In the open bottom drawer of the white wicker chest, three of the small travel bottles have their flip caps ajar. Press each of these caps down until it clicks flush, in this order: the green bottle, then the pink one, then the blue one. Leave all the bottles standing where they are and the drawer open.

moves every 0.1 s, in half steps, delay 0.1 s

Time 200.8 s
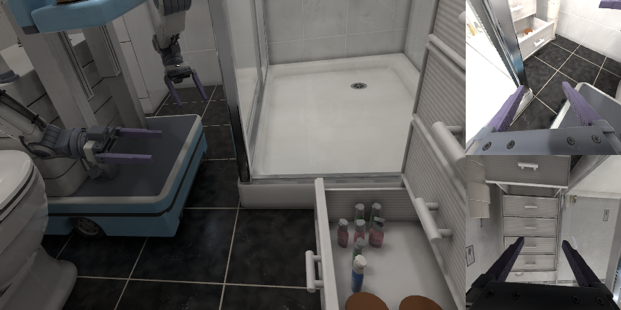C534 R445591398599515494507494600080e372512383 L451610488535563431417487446080e456527478

hold
R509500499495498503500 L501502497
R519500497484494508500 L502504492501500502500
R536500493469486516500 L504508485499500503500
R548500489456480520500 L506510479501498504500
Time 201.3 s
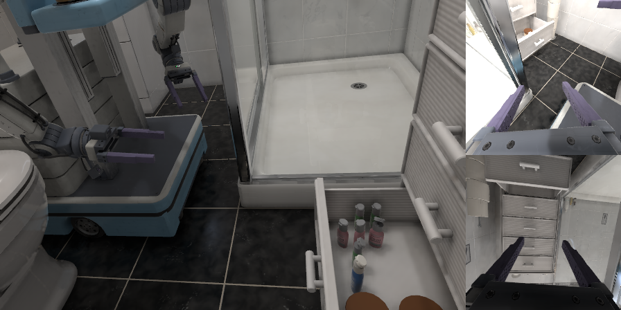C534 R447592398598518495505500600080e374511381 L452611487535564431417487446080e456527478

R560500489446476524500 L505512475500498507500
R565500490439472524500 L504514471500498507500
R568500491436470523500 L506516469500498507500
R568500491435468522500 L506518469502500506500
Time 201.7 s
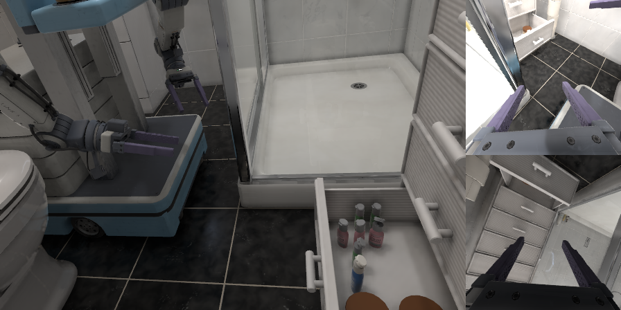C534 R457592396595532502487533594080e390503374 L453613482533565432418484445080e456524476

R567496489434466520500 L506516469502500506500
R567494489433466518500 L504516471503500508500
R566492487432464514500 L505514468503498508500
R569492488433464511500 L505514468503498508500
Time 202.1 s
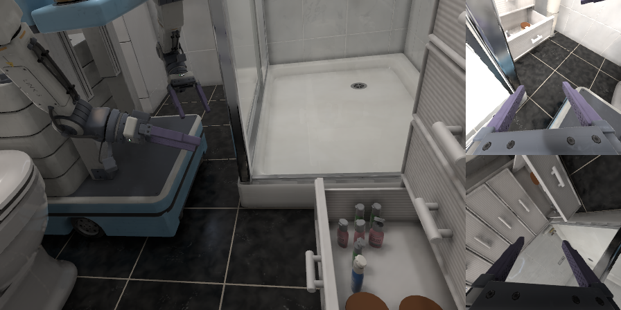C534 R470591394589545505464564568080e411493372 L454616477531567432419481444080e455520475

R569490485433462511500 L505514468503498508500
R574486484433464508500 L505514468503500508500
R575482483432462507500 L503514469503500508500
R578482484433462504500 L505514468502500506500
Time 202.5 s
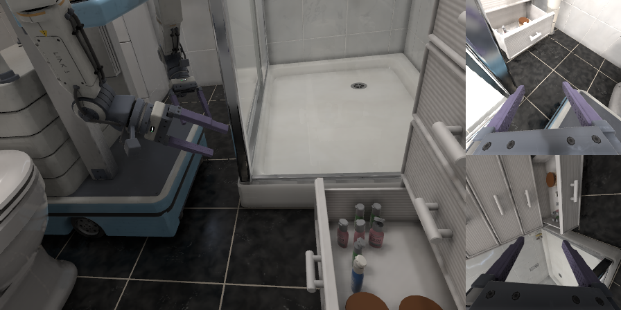C534 R482589391585553505448581527080e430484375 L454619471528569434421478443080e455516473

R580478483433462501500 L505512468503498505500
R583476483433462501500 L505512468504498507500
R587474483433460501500 L505510468504498507500
R589474486434460498500 L507510467504498507500
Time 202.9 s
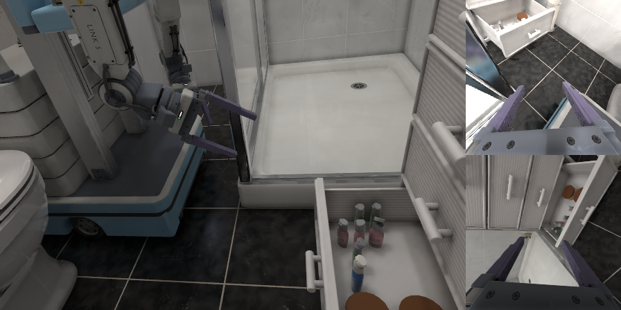C534 R497585388583556502445581479080e445477382 L455621465526572435422476442080e454513472

R591472485434460498500 L507510467504498507500
R592470487436460497500 L507508467506498508500
R593466488436458497500 L508506468506498508500
R594468490436458497500 L508504468506496508500
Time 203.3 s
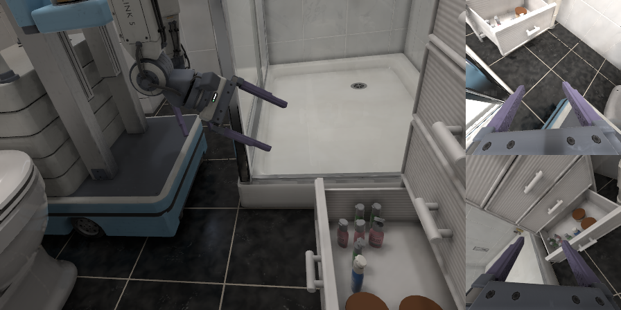C534 R513581385583556501457564436080e456472390 L456623459523575438424474441080e453509471

R594468490434458498500 L511502469507496507500
R592470489435460500500 L512502468507496507500
R586470488438462501500 L513500469507494507500
R577474489442464503500 L511498473507494507500
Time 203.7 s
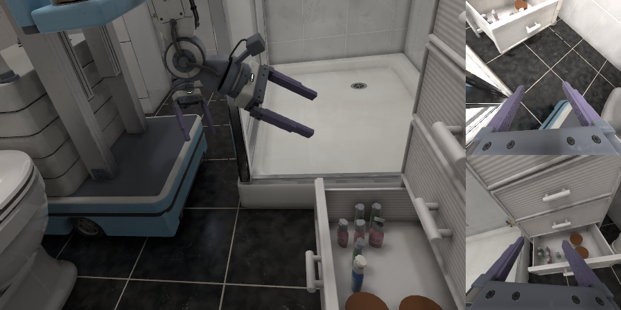C534 R530575383583556499478532408080e463469397 L458623453521578441427473438080e453504470

R564480491452470503500 L510496479506494506500
R548484492462476504500 L508496483505496504500
R530490494475484502500 L507498488
hold
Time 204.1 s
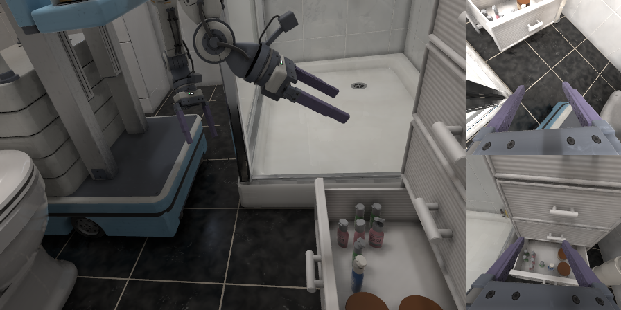C534 R541571381582557498496503400080e467468402 L460623450521581445429473434080e453500470

hold
R500500500
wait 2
R500502500 L500502500
R500510500e500510500 L500508500e500508500
R500520500e500522500 L500520500e500518500
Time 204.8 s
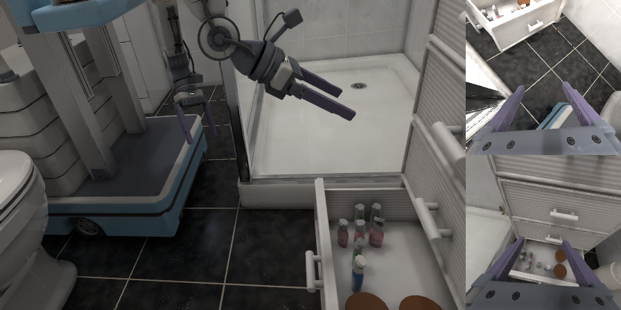C534 R542571381582558498498500400080e468468402 L460623449521581445430473434080e453500469

R500532500e500532500 L500532500e500530500
R500542500e500542500 L500542500e500540500
R500552500e502552499 L500550500e500550500
R500562500e503560498 L500560500e500560500
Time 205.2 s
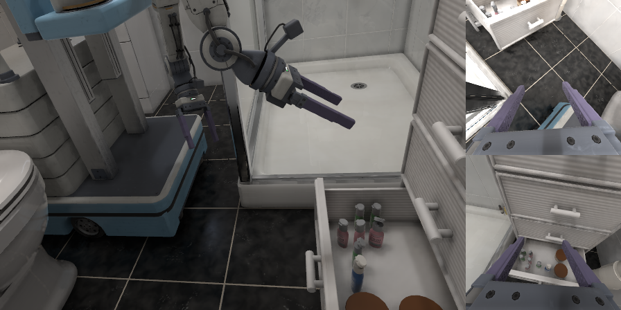C534 R542576381582558498498500400080e468473402 L460628449521581445430473434080e453505470

R500556500e502556499 L500556500e500556500
R500552500e500552500 L500552500e500552500
R500550500e500552500 L500552500e500550500
R500548500e500550500 L500550500e500548500
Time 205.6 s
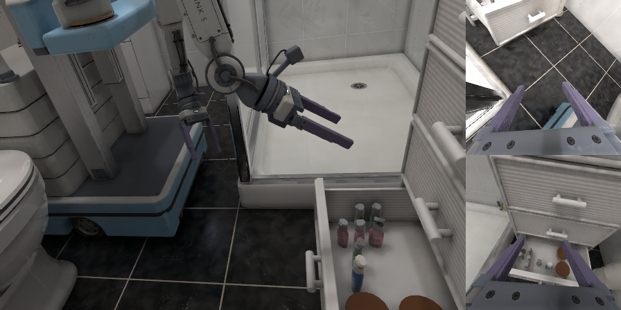C534 R542587381582558498498500400080e468483402 L460638449521581445430473434080e453515470

R500550500e500550500 L500550500e500548500
R500550500e500550500 L498550501e500550500
R500550500e500550500 L500548500e500548500
R500546500e500548500 L500548500e500546500
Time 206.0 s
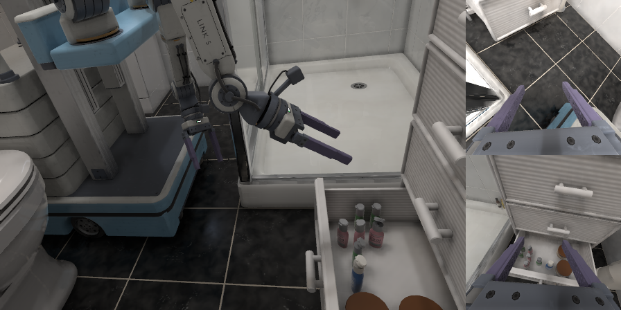C534 R542596381582558498498500400080e468492402 L460647449521581445430473434080e453524470

R500544500e500546500 L500546500e500544500
R500544500e500544500 L500546500e500544500
R500544500e500546500 L500544500e500544500
R500548500e500548500 L500548500e500546500
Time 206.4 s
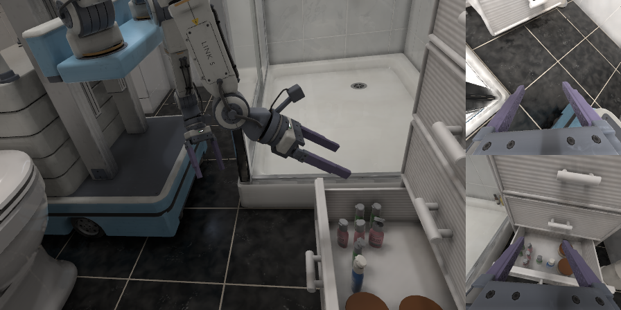C534 R542604381582557498498500400080e468500402 L460656449521581445430473434080e453533470

R500548500e500548500 L501546502e500546500
R500546500e500546500 L500544500e500544500
R500544500e500546500 L500544500e500544500
R500546500e500546500 L500546500e500546500
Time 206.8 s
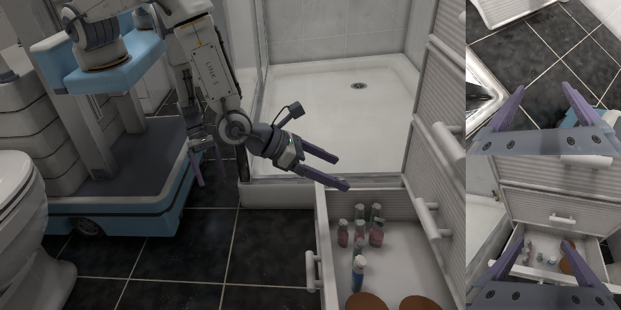C534 R542613381582558498498500400080e468509402 L460664449521581445430473434080e453541470

R500546500e500546500 L500548500e500546500
R500544500e500544500 L500544500e500544500
R500544500e500544500 L500544500e500544500
R500542500e500544500 L500542500e500542500
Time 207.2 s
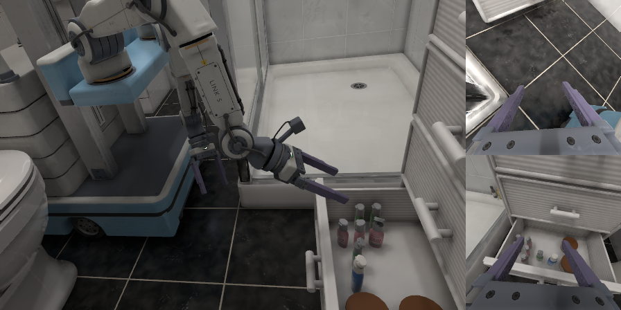C534 R542621381582558498498500400080e468517402 L460673449521581445430473434080e453549470

R500544500e500544500 L500544500e500544500
R500542500e500544500 L500544500e500542500
R500538500e498540501 L500538500e500538500
R500528500e497532502 L500528500e499528498
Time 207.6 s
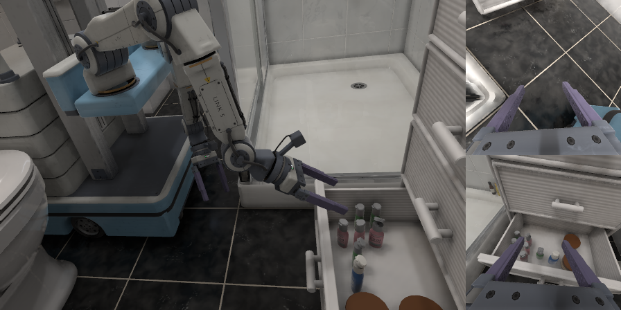C534 R542629381582558498498500400080e468525402 L460680449521581445430473434080e453557470

R500516500 L500516500
hold
hold
hold
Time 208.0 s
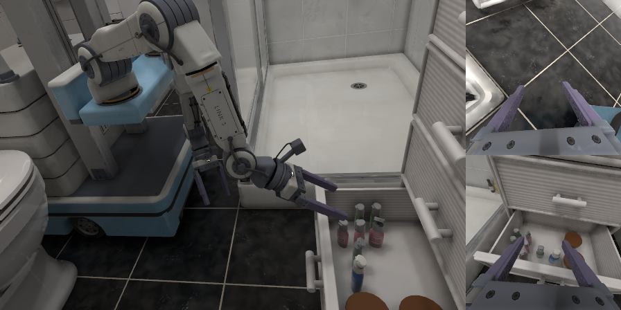C534 R542632381582557498498500400080e468529402 L460684449521581445430473434080e453561469

hold
hold
R502516499500500507460
R506532498500500514460
R509554499501500523460
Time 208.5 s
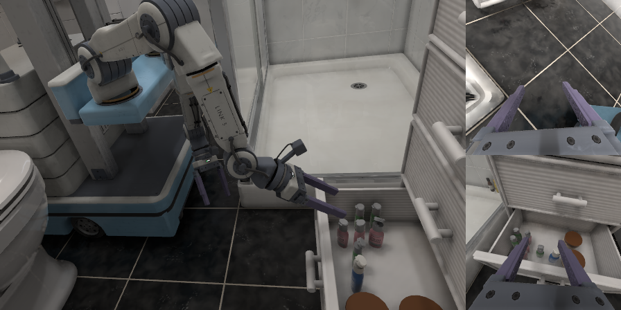C534 R543634381580559498498500400046e468529402 L460684449521581445430473434080e453561470

R512568499501500531460
R513576498501500533500
R513576498500500536500
R513572498501500533500
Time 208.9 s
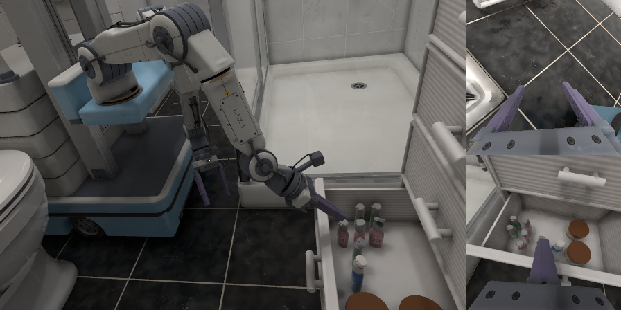C534 R545646381568573499498501400000e472535404 L460684449521581445430473434080e453561470

R512564497498502530500
R511552498499502524500
R508538497499502517500
R505522497499502510500
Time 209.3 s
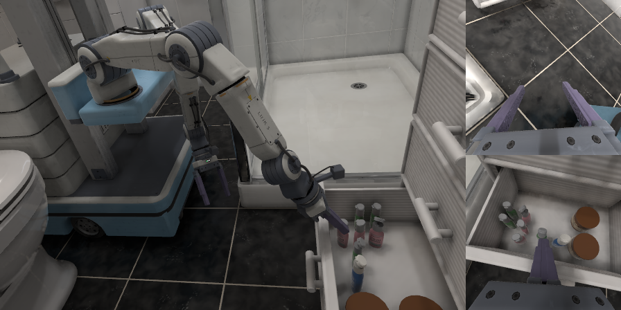C534 R547657381554584499498500400000e476544407 L460684449521581445430473434080e453561469

hold
hold
hold
hold
R520506501
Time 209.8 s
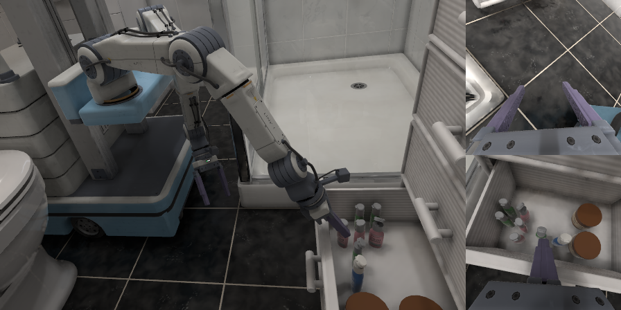C534 R547659380552585498497500400000e477547407 L460684449521581445430473434080e453561470

R540512502
R558522504501498502500
R561526505
R545530503
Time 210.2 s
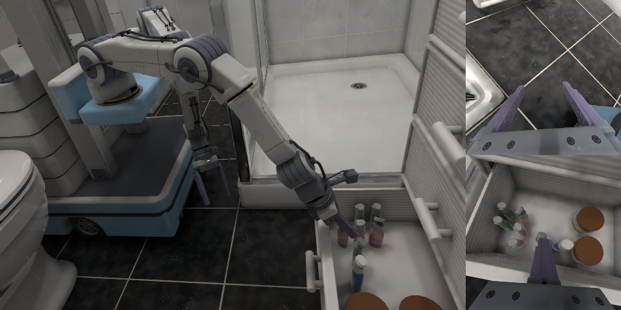C534 R553661381552586499497500400000e478553409 L460684449521581445430473434080e453561470

R526528502
R504524502
R489520502
R484518501
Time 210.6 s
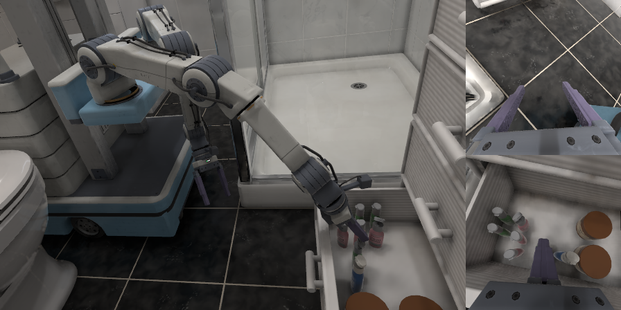C534 R559666381551586499498501400000e479563411 L460684449521581445430473434080e453561469

R487516502
R491512501
R496508501
R497506499
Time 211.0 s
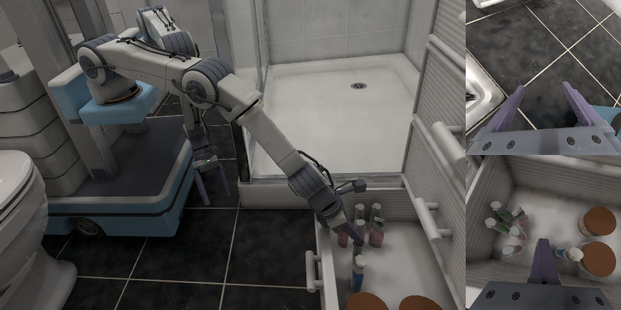C534 R556669382551586499498500400000e479564411 L460684449521581445430473434080e453561470

hold
R498506501
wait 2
R498496501
R501484504499500498500
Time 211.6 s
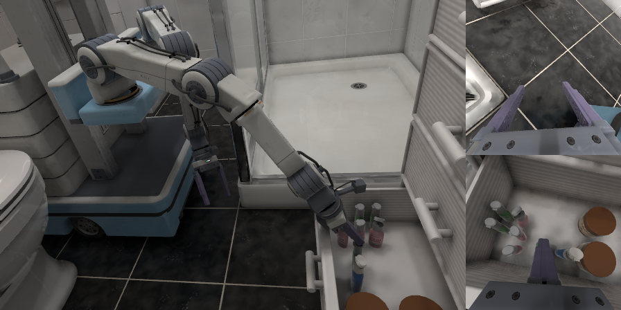C534 R557669382552586499498500400000e479564410 L460684449521581445430473434080e453561470

R513468508500496493500
R524458515500492486500
R536462522500488478500
R543472524502486474500
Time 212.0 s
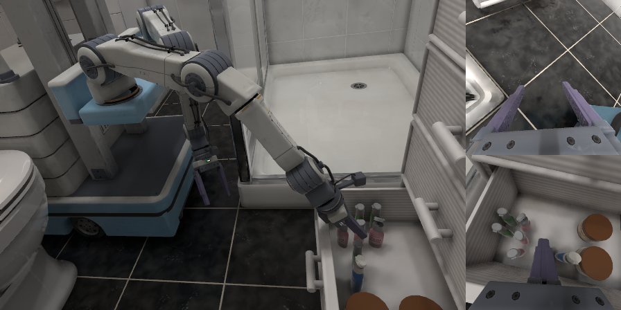C534 R559664383556583501501500400000e479560410 L460684449521581445430473434080e453561469

R544482523501486473500
R538490521501488476500
R523496513
R512498507500496493500
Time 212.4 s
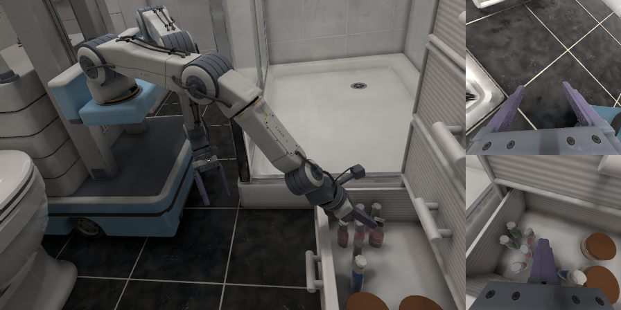C534 R566661387568573506509500400000e479561411 L460684449521581445430473434080e453561470

hold
hold
hold
R512502518
R527506537
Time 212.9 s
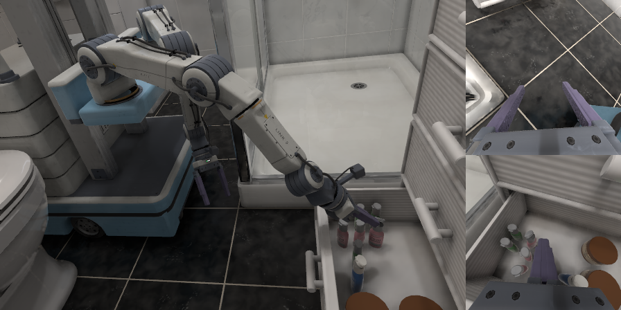C534 R567661388569572507510500400000e479563411 L460684449521581445430473434080e453561470

R540510553
R540514553
R533518543
R521524527
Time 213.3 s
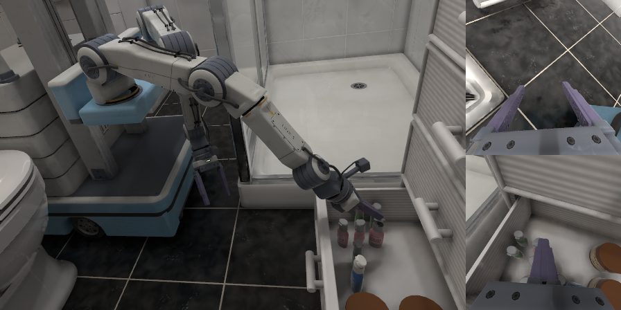C534 R573662395569572507510500400000e482566416 L460684449521581445430473434080e453561470

R506524506
R496524493
R491522487
R492520488
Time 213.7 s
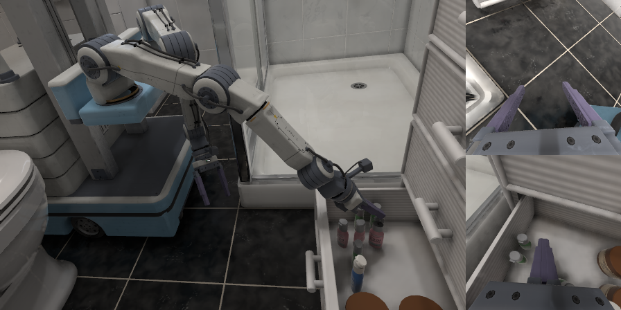C534 R575666398569572507510500400000e482572418 L460684449521581445430473434080e453561469

R496514491
R499508496
R499506498
R498506501500500500500
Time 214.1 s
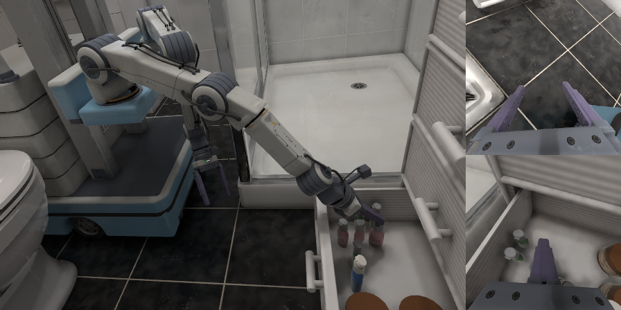C534 R574669396569572507510500400000e480575418 L460684449521581445430473434080e453561470

hold
hold
hold
R494494499
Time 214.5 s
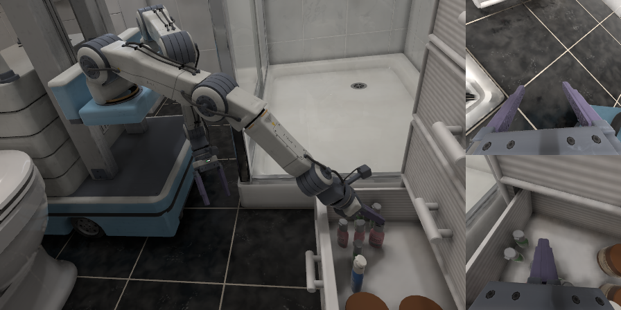C534 R574669396570572507510500400000e480576418 L460684449521581445430473434080e453561470

R491480497501502502500
R478458486501506502500
R461442471499512503500
R435446452499520506500
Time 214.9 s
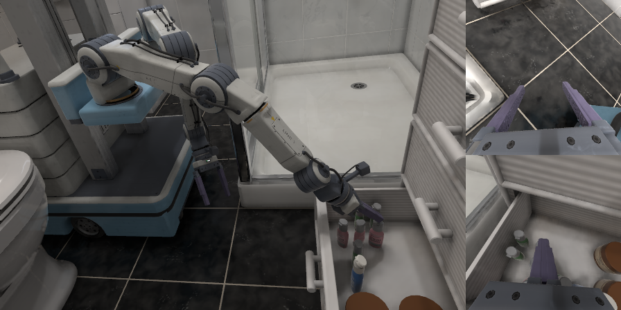C534 R572664395569572506508500400000e481570417 L460684449521581445430473434080e453561470

R417460440500526507500
R413476438500526507500
R422488444500522507500
R450496464501514504500
